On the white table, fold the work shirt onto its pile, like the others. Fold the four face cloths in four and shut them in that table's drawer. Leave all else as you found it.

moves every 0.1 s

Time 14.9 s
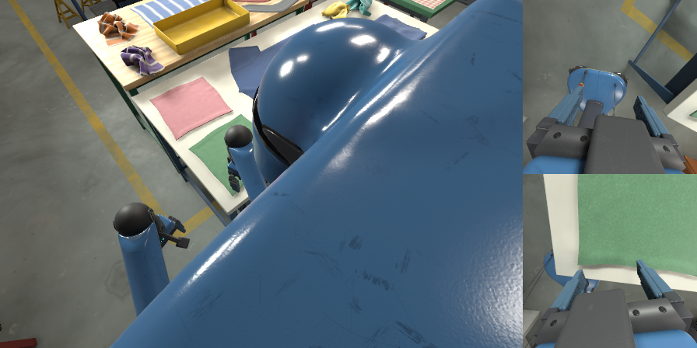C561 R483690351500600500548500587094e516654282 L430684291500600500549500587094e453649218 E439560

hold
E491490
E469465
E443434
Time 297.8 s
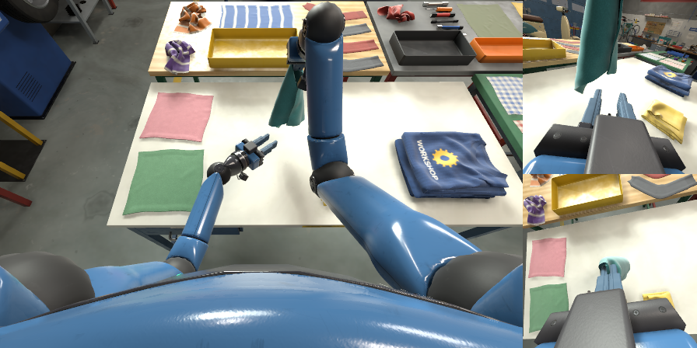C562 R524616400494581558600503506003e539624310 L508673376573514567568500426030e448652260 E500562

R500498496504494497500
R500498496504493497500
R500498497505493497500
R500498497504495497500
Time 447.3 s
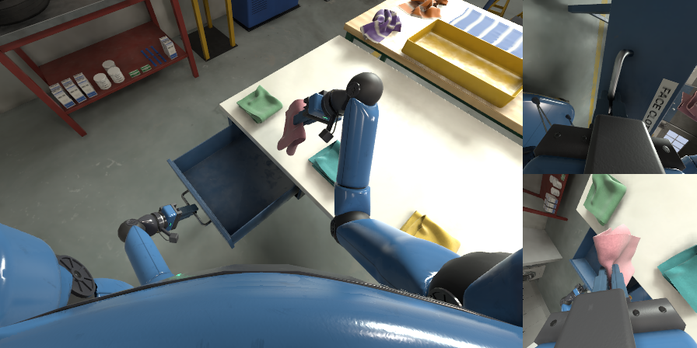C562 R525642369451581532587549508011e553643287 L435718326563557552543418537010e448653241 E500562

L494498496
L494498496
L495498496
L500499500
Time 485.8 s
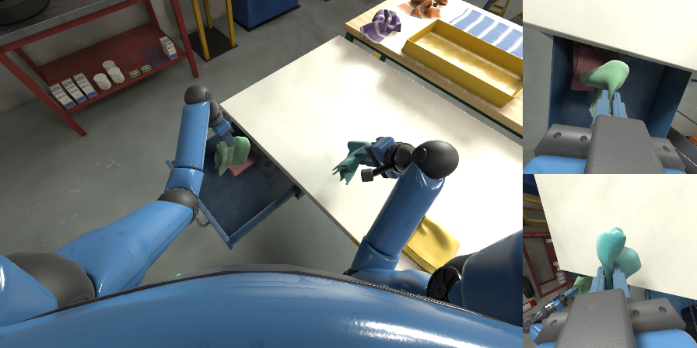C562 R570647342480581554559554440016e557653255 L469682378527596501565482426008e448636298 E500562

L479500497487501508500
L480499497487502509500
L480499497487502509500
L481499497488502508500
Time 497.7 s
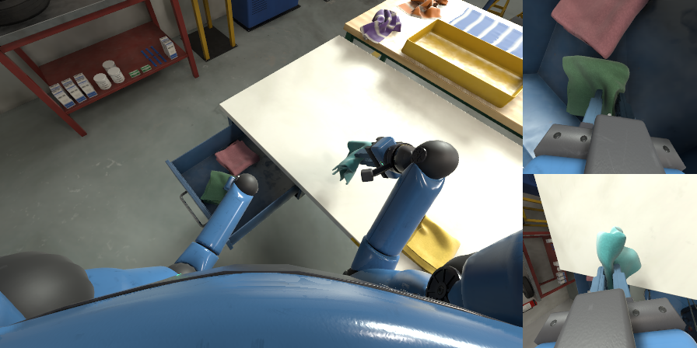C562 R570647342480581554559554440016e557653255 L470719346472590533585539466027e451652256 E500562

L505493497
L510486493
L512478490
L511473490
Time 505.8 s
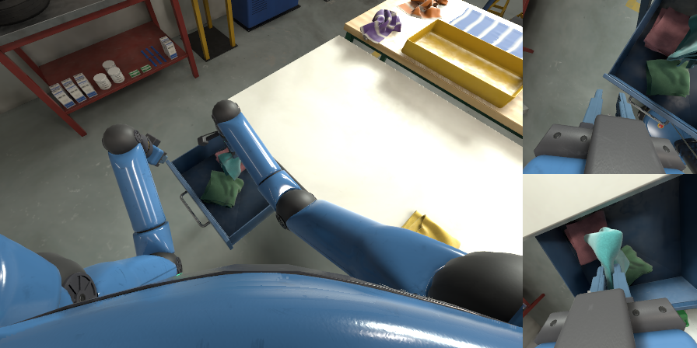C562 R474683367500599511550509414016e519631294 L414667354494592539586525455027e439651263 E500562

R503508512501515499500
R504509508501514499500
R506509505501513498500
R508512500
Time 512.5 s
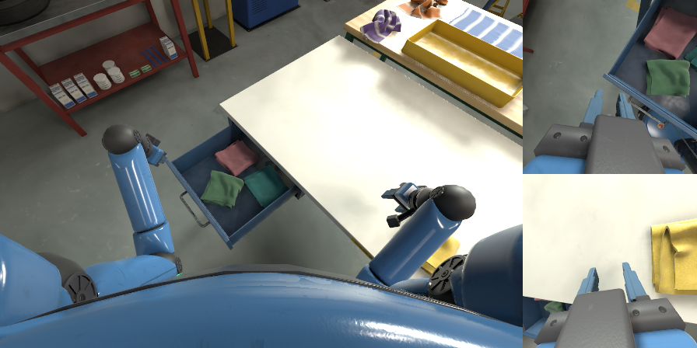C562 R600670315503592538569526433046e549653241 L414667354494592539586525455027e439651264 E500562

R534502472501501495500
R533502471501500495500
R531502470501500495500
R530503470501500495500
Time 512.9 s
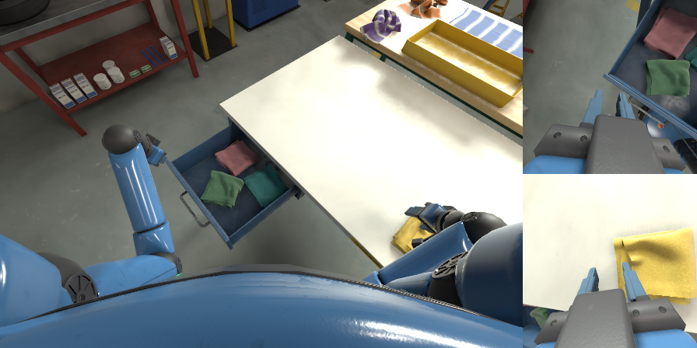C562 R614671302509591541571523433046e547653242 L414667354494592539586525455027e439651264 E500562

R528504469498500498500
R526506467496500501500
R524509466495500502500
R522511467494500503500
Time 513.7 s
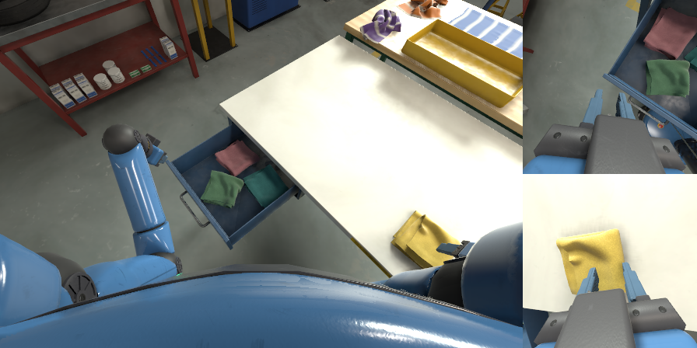C562 R631677278506594533571519432046e556653246 L414667354494592539586525455027e439651264 E500562

R500500500
hold
hold
R502502500
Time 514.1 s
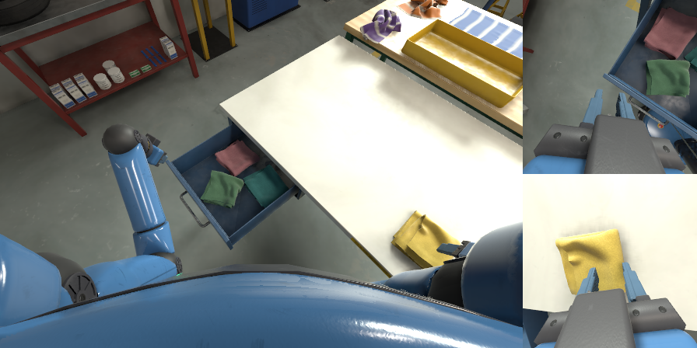C562 R632677278506594532570519432046e556653246 L414667354494592539586525455027e439651264 E500562

R503505500499500501500
R503508499498500502500
R503509499497500503500
R503510500497500503500
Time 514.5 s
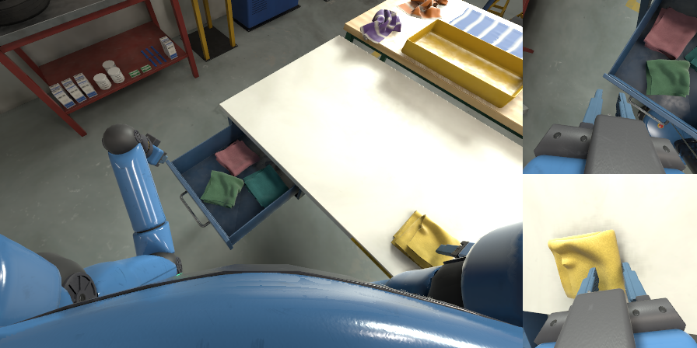C562 R633680278503595530570519431046e558653246 L414667354494592539586525455027e439651264 E500562

R502510501497500503500
R501509500497500503500
R500507500498500502500
hold
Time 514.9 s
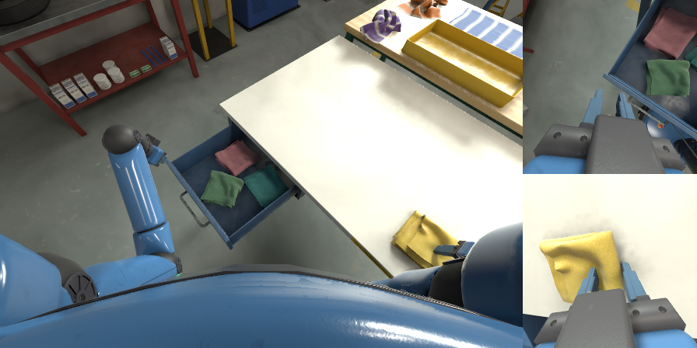C562 R633684278499597526569519430046e560653247 L414667354494592539586525455027e439651264 E500562

hold
hold
R500501500
R500502500
hold
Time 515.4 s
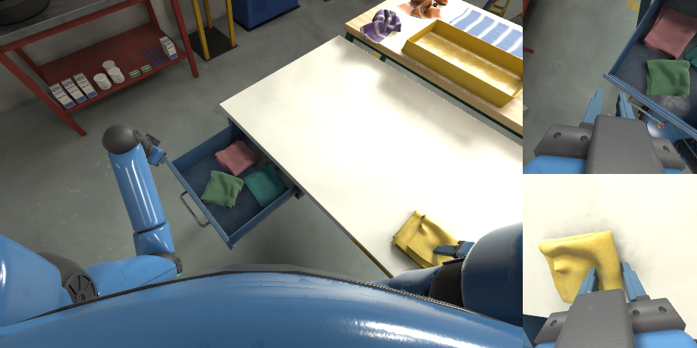C562 R633685278499597526569519430046e560653247 L414667354494592539586525455027e439651264 E500562

R500502500
R499502501500500500486
R498501502
R498501503500500500470
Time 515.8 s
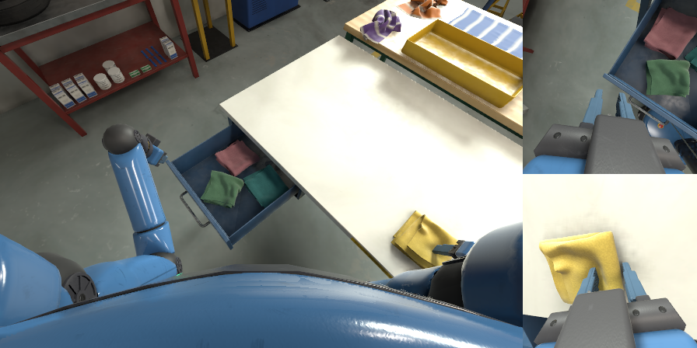C562 R633685279499597526569519430046e559653247 L414667354494592539586525455027e439651264 E500562

R497501503
R497501503500500500460
R497501502500500500490
R498502502499500500490
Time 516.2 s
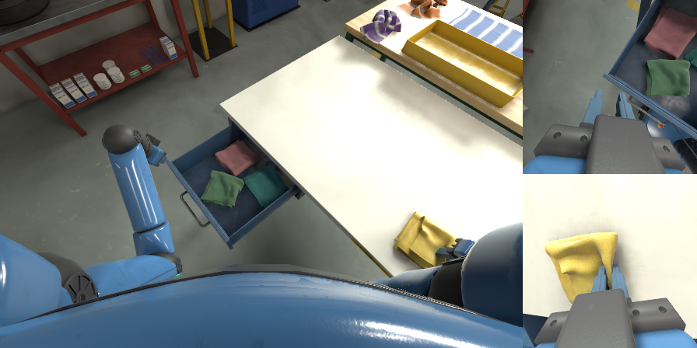C562 R632684280499596526569519430012e559653247 L414667354494592539586525455027e439651264 E500562

R499504501499500501494
R500504500500500501494
R500503500500500500491
R500502500500500500494
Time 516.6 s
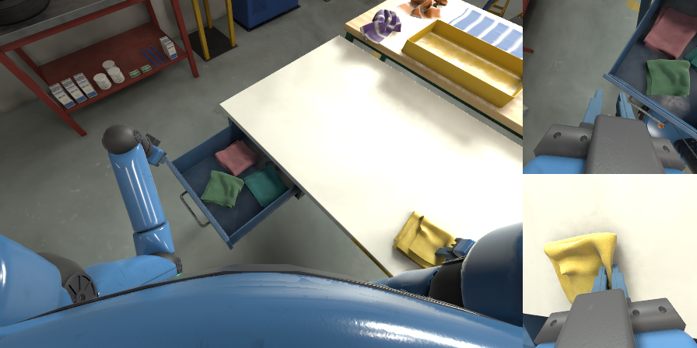C562 R632684280499597526569520430011e559653247 L414667354494592539586525455027e439651264 E500562

R500503500500500500495
R500503500500500500495
R500503500500500500494
R500503500499500500495
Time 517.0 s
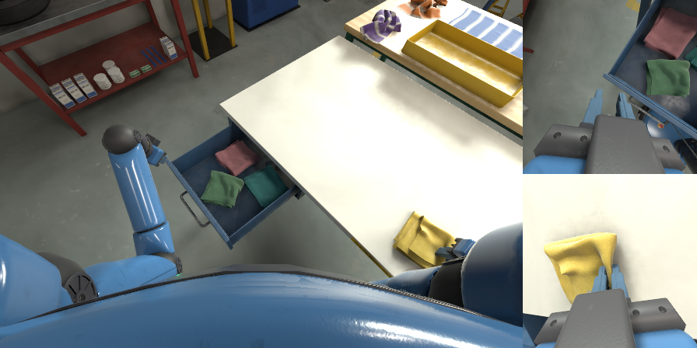C562 R632684280499596526569520430011e559653247 L414667354494592539586525455027e439651264 E500562

R500503500499500500495
hold
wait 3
R500501500 L501498500
R500497500e498494500 L501493500e500494499
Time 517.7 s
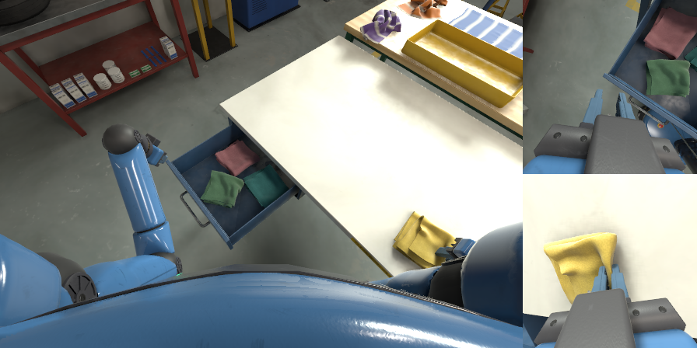C562 R632684280499597526569519430011e559653247 L414667354494592539586525455027e439651264 E500562

R500490500e498487499 L500487500e500487499
R500483500e499481500 L500481500e500482499
R500477500e500480500 L500477500e500480501
R500473500e501479500 L500474500e499479502
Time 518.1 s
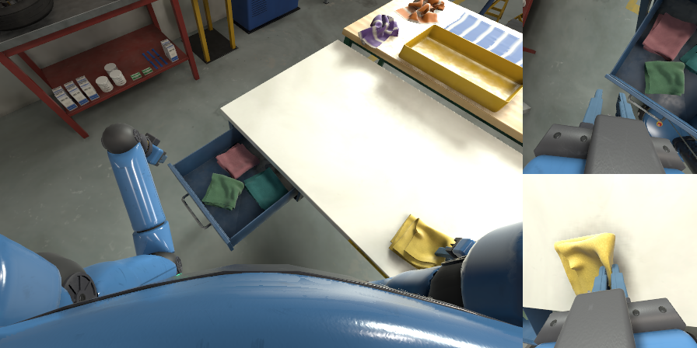C562 R632684280499597525569519430010e559653247 L414666354494592539586525455027e439651264 E500562

R500476500e501479500 L500477500e500479500
R500478500e500479500 L500478500e500479500
R500480500e500480500 L500479500e500480499
R500480500e500480500 L500480500e500480499
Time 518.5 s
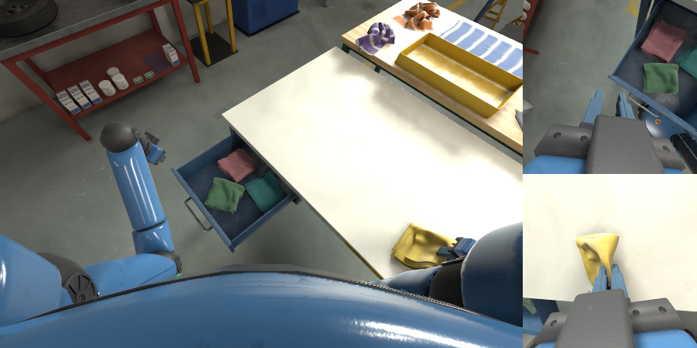C562 R632683280499597525569519430010e559652247 L414665354494592539586525455027e439650265 E500562

R500480500e500480500 L500481499e500480499
R500480500e499480500 L500481499e500480499
R500480500e500480500 L500480500e500480499
R500480500e500480500 L500480500e500480499
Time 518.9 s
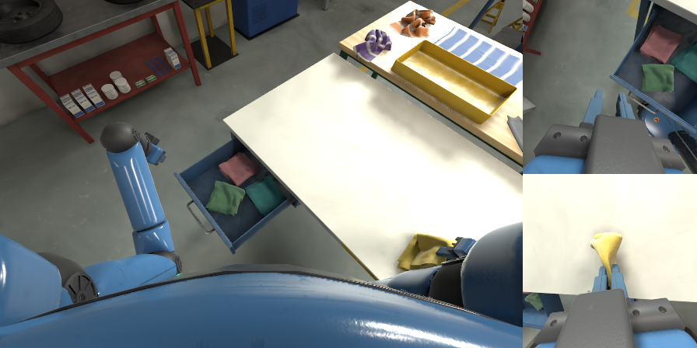C562 R632683280499597525569519430010e559652247 L414665354494592539586525455027e439650264 E500562

R500480500e499480500 L500480500e500480499
R500480499e499480500 L500480500e500480499
R500482499e499480500 L500482500e500480498
R500487500e498481499 L500487500e501482496
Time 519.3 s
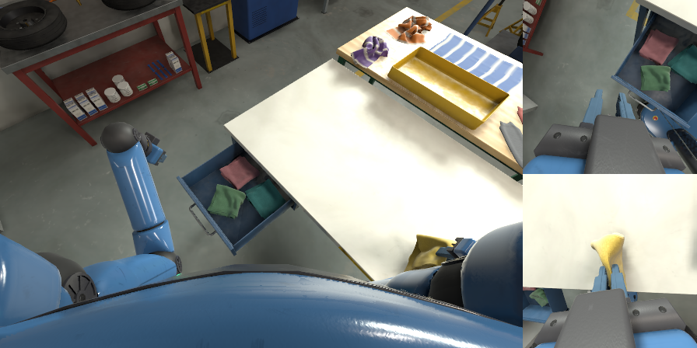C562 R632684280499597525569519430010e559653247 L414666354494592539586525455027e439651264 E500562

hold
hold
hold
hold
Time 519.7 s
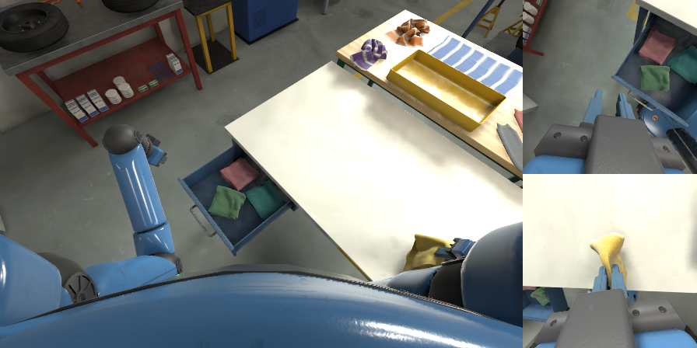C562 R632685280499597525569519430010e558653247 L414667354494592539586525455027e439651264 E500562

hold
hold
hold
L499499500
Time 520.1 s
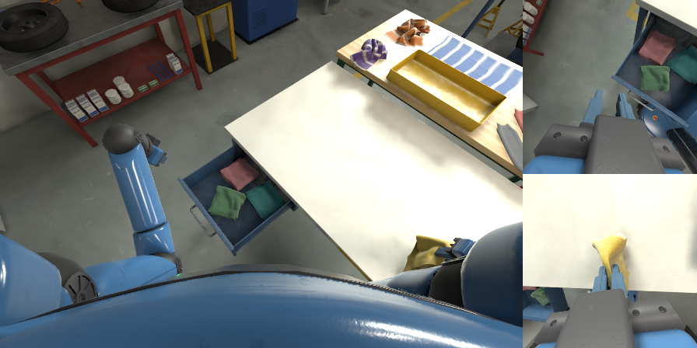C562 R632685280499597525569519430010e558653247 L414667354494592539586525455027e439651264 E500562

hold
hold
hold
hold
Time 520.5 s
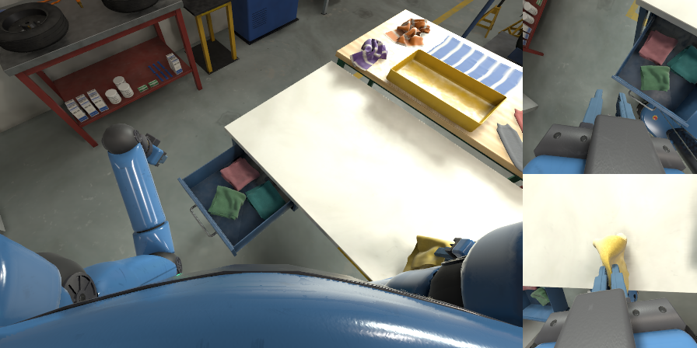C562 R632685280499597525569519430010e558653247 L414667354494592539586525455027e439651264 E500562

hold
hold
hold
hold
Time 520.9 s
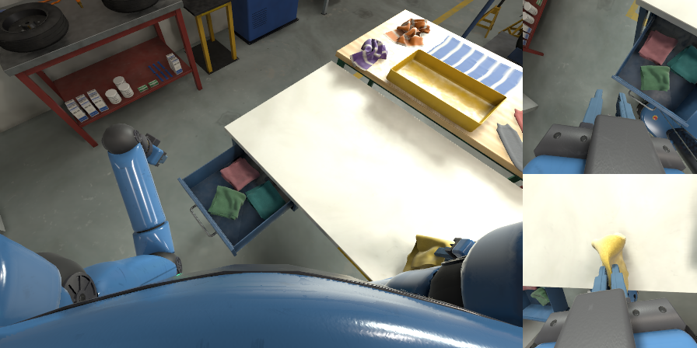C562 R632685280499597525569519430010e558653247 L414667354494592539586525455027e439651264 E500562

hold
hold
hold
hold
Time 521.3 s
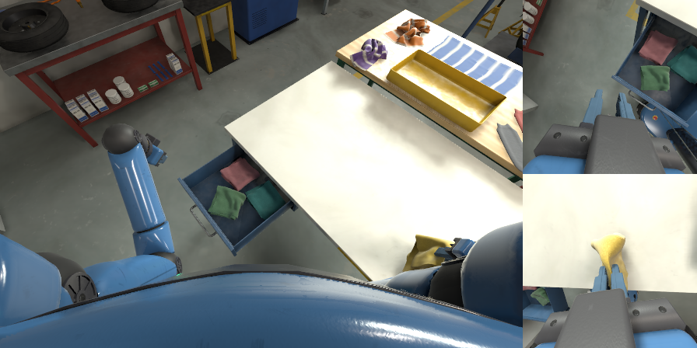C562 R632685280499597525569519430010e558653247 L414667354494592539586525455027e439651264 E500562

hold
hold
hold
hold
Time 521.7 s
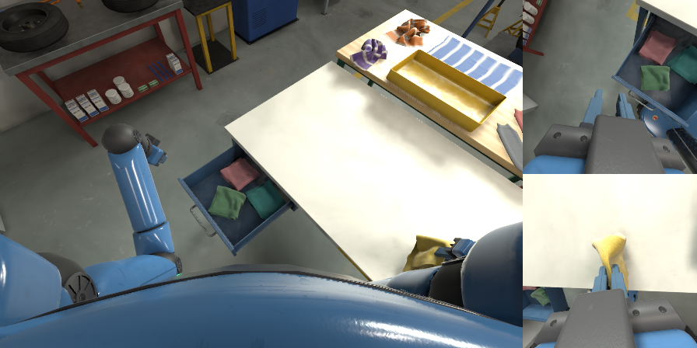C562 R632685280499597525569519430010e558653247 L414667354494592539586525455027e439651264 E500562

hold
hold
hold
hold
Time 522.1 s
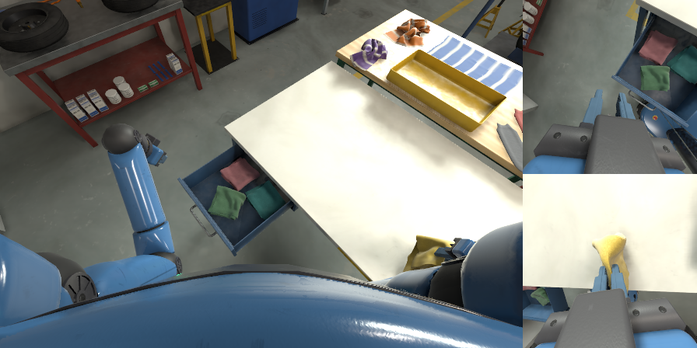C562 R632685280499597525569519430010e558653247 L414667354494592539586525455027e439651264 E500562

hold
hold
hold
hold
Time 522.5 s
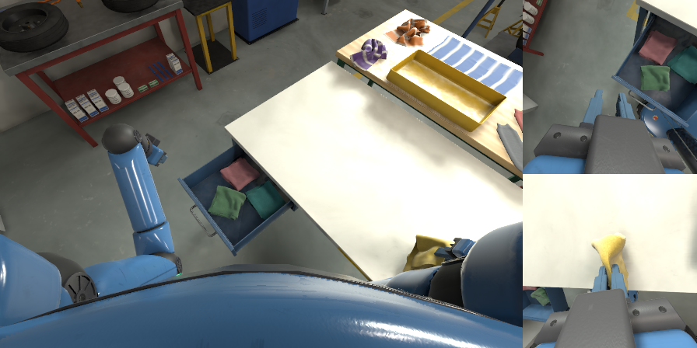C562 R632685280499597525569519430010e558653247 L414667354494592539586525455027e439651264 E500562

hold
hold
hold
hold
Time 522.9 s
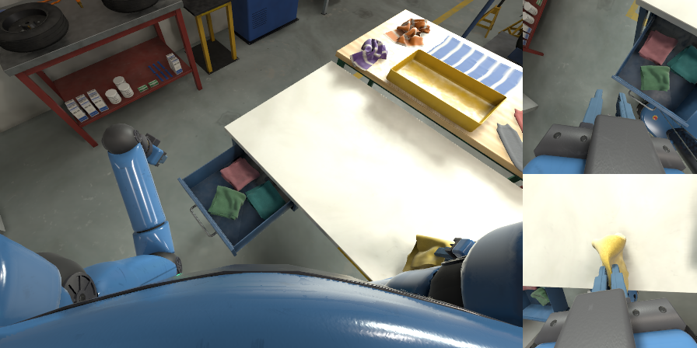C562 R632685280499597525569519430010e558653247 L414667354494592539586525455027e439651264 E500562

hold
hold
hold
hold
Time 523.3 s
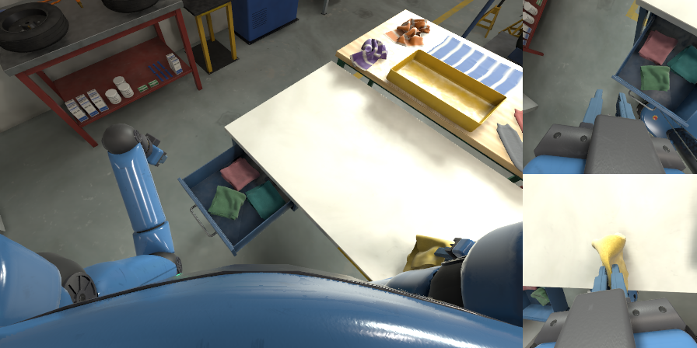C562 R632685280499597525569519430010e559653247 L414667354494592539586525455027e439651264 E500562

hold
hold
hold
R495499508501500500500
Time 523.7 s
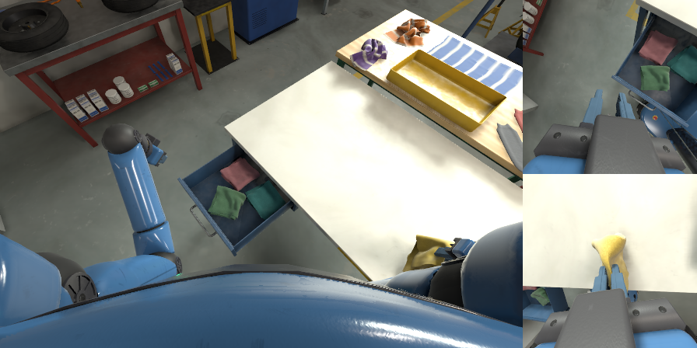C562 R632685280499597526569519430010e558653247 L414667354494592539586525455027e439651264 E500562

R490498517
R485498526501500499500
R481497532 L500500500
R478497534502501500500
